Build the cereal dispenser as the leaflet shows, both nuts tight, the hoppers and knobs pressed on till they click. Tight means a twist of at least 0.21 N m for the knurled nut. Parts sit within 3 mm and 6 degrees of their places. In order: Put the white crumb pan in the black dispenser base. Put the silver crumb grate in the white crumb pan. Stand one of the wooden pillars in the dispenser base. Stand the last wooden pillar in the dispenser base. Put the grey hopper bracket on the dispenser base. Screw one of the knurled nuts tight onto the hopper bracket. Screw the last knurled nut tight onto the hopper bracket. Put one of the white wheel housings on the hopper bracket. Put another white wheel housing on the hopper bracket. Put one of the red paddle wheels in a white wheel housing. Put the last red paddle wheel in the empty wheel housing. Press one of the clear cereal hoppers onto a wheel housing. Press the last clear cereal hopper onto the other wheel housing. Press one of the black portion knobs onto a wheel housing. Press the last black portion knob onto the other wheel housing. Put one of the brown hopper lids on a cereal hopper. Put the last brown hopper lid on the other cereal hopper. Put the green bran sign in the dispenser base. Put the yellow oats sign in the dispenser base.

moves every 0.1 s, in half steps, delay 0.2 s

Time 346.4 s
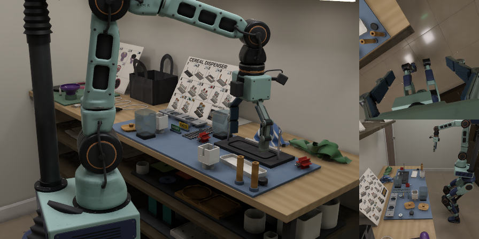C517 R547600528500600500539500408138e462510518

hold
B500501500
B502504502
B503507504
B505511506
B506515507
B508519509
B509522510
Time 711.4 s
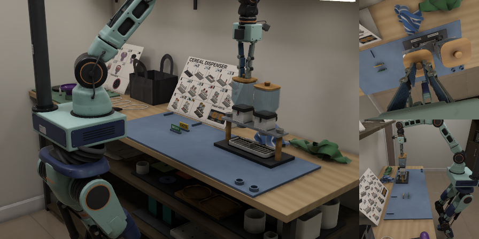C517 R564583672500600499562499422021e484503638

R500502500
R500504500
R500506500
R500506500
R500506500
R500506500
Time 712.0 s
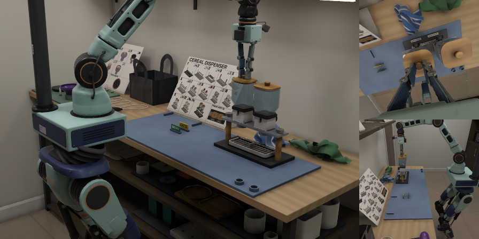C517 R564584673500600499562499422021e484503638

R500504500
hold
hold
R500500500500500500515
hold
hold
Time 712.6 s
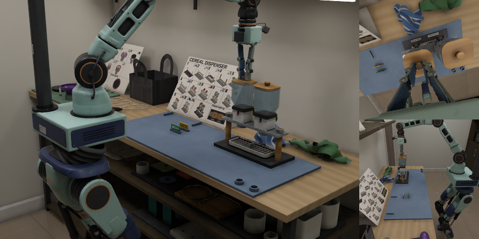C517 R564585672500600499562499422021e484503638

hold
hold
hold
R500482500
R498466501
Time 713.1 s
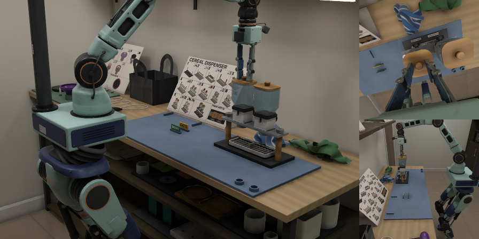C517 R564585672500600499562499422036e484503638

R493462505500498500500
R485470511500494500484
R462484529500488500500
R439496545500480500500
R427502554500476500500
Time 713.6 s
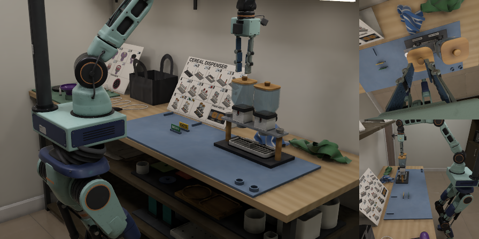C517 R562578674500600499565499424030e482501638

R426504557500474500500
R425506555498472501500
R426510552494472502500
R435520546488470503500
R450530540484470502500
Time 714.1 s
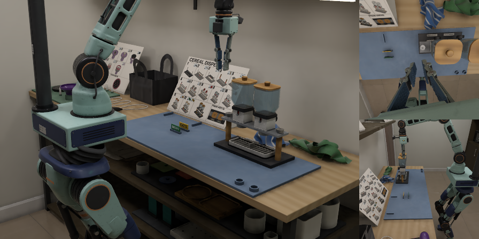C517 R542579688501600498581498441020e471494640

R456540535482470503500
R458542535479470502500
R460540534478470500500
R461540536478470500500
R461540536478468500500
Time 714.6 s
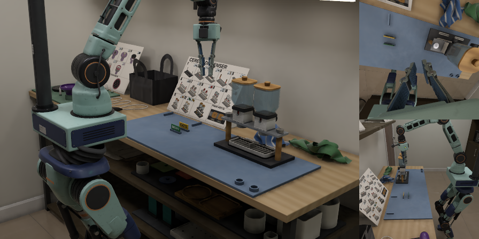C517 R528588699502598482594492467020e469495648

R463538535478470500500
R461538536478470500500
R461540536479470502500
R463540535479468502500
R464540534478468500500
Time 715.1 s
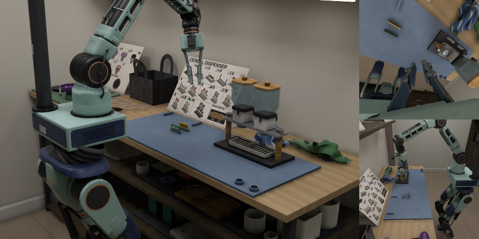C517 R518599708510593464599488497020e470501661

R460538534480470499500
R458538535480470499500
R458538535478468500500
R460540534478470500500
R462544533478472500500e488548555
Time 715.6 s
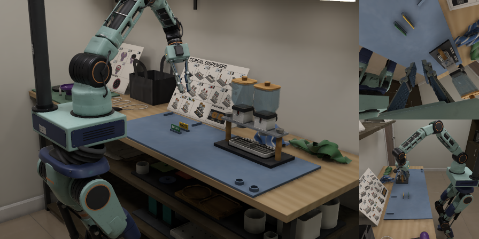C517 R507610718522584451595492529020e468510675

R461546531477474497500
R463552531475474493500
R468552528475478491500
R474558526473482487500
R475564523473486483500
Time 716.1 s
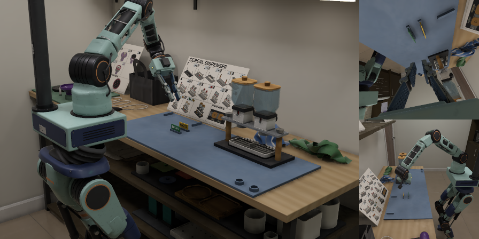C517 R496622726538571441585498553020e463524692

R477566523473486481500
R482564520475488480500
R492560512481492486500
R499554503490494491500
R504542494
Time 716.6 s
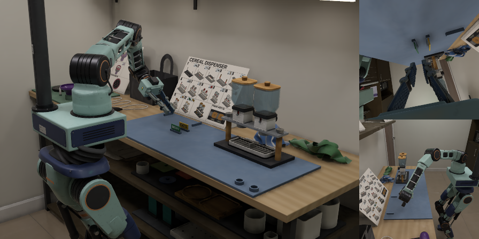C517 R491639732555547431578500563020e451552708

R504534494
R503518497
hold
hold
hold
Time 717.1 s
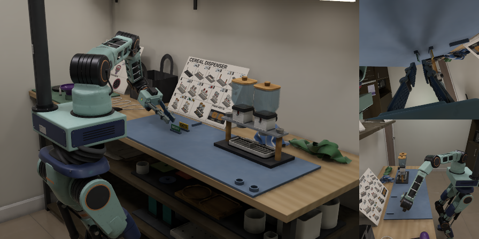C517 R491648731558544431577500564020e449563711

R502508495500500500493
R505516491
R508520488
R511518489
R511516489
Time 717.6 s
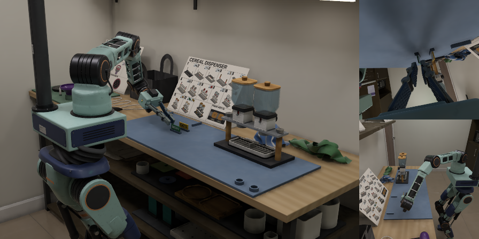C517 R492650730558544431577500564013e449563711

R508514492
R505508496
hold
hold
hold
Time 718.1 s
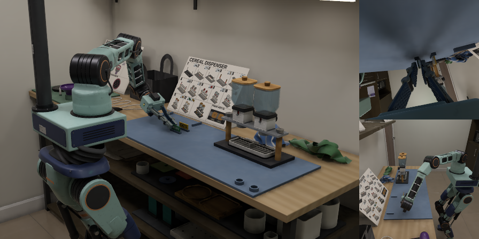C517 R494653728558544431577500564013e450565710

R500500500500500500487
hold
hold
hold
hold
hold
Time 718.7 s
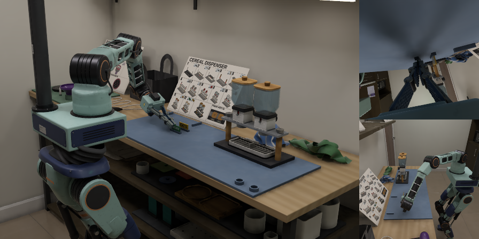C517 R494653728558544431577500564002e450565710

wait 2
R500490500
R500480500
R500472500e508478494
R500472500
R500472500
R500470500
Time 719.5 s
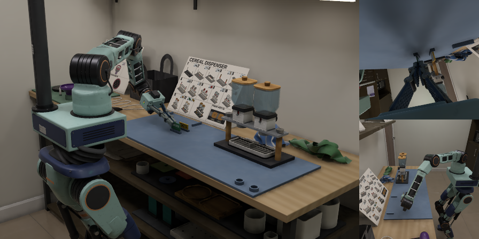C517 R494650728558544431576499564002e451561710

R500474500
R500478500
R500488500
hold
hold
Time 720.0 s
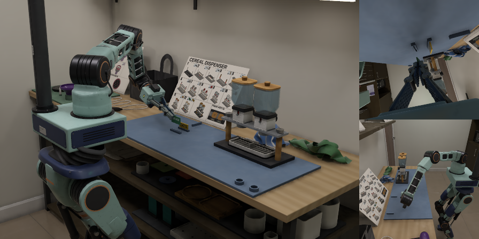C517 R494643728558544431577500564002e452556709

hold
R516500496
R534500493
R552500489501500502500
R564498487
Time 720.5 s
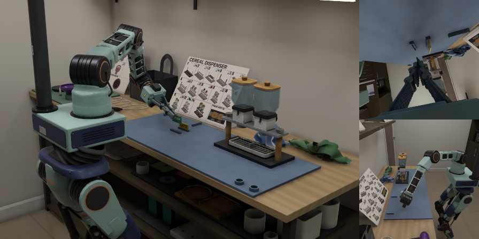C517 R496642727558544431577500564002e452555708

R571496484503500501500
R573496483
R571498484
R574498485
R576498484
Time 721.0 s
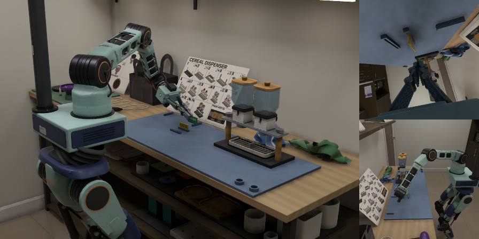C517 R514641724557545431577500564002e460554705

R573498483503500501500
R571500484
R573500483
R569500478
R567498474e537502478
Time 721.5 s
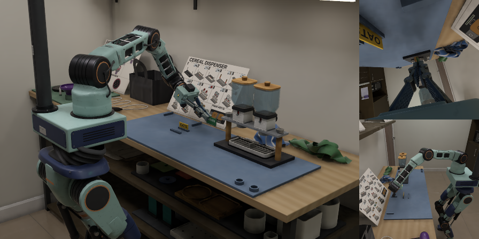C517 R534641719556546431577500563002e469556702

R562500468
R560504462503500501500
R553506456
R551506451
R547510446
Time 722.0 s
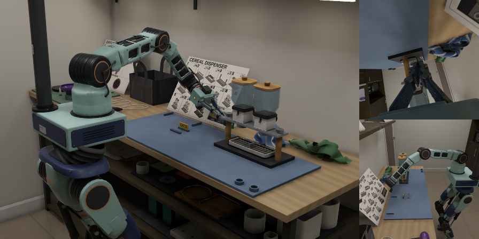C517 R552642711556547432577500563002e478557697

R547510446
R542510455
R532506463
R528506469
R525508472
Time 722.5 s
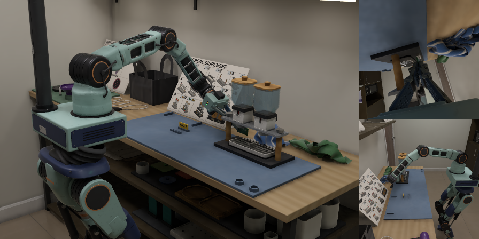C517 R564644698556547432577500563002e485555691

R522508474
R517506478
R508502488
hold
hold
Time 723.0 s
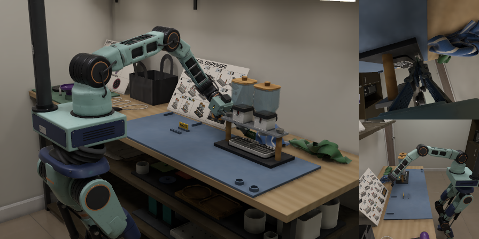C517 R570646691556547432577500563002e488554688

hold
R503502497
R506504493498500501500
R507506491
R505504491
hold
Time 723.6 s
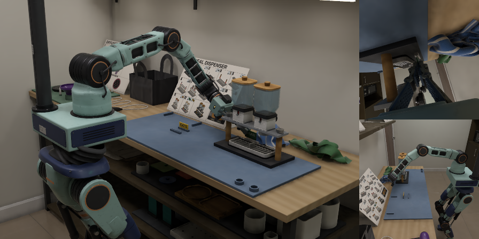C517 R570646690556547432577500564002e489555688

hold
hold
hold
R502500499
R504502498
hold
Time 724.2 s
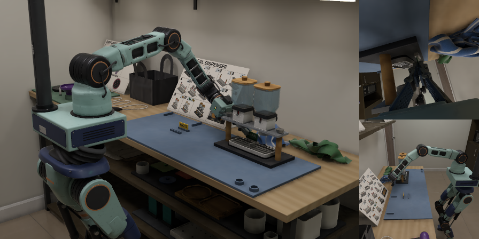C517 R571647689556547432577500564002e489555687

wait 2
R500500500
R502502499
hold
R500504500499500498500
R500504500497500499500
R500504500497500497500
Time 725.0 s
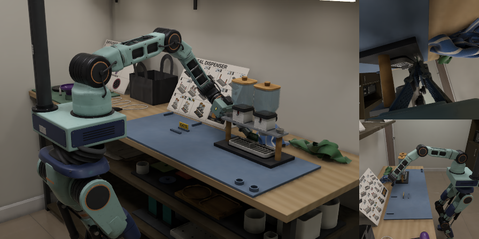C517 R572647689556547432577500563002e490556687

R500504500
R499504498497500499500
R499502498497500499500
hold
hold
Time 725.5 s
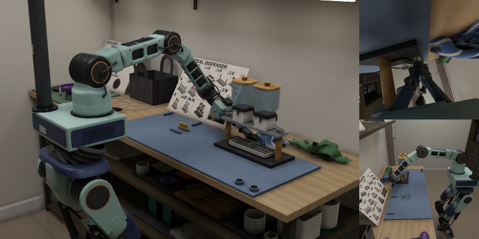C517 R572648689557544431577500563002e489558688

R502500499
hold
R500502500
R500504500
R500506500
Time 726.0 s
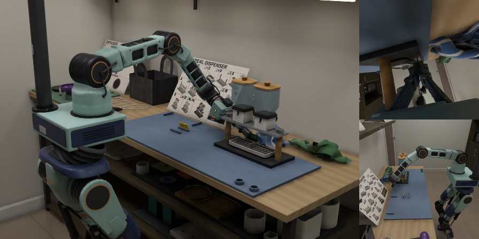C517 R572648689557544430577500563002e489558689

R500506500
R500506500
hold
hold
hold
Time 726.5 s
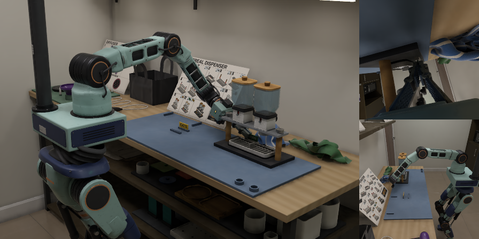C517 R572650689557544430577500563002e489560689

R500500500500500500514
R500500500500500500505
hold
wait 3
R492496512
R483492522
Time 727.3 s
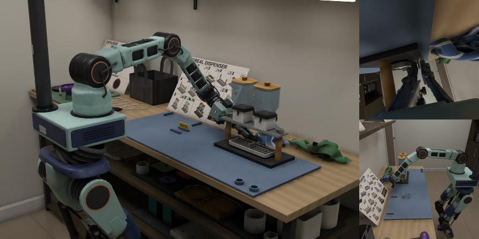C517 R572650689557544430577500563011e489560689

R477490529
R475490530
R472490531
R467488540e487498510
R458482550
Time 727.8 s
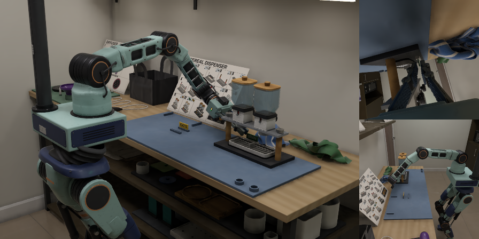C517 R567648694557544430577500563011e486559691

R451478559
R444478564
R443480561500500500503
R439486556
R432488554
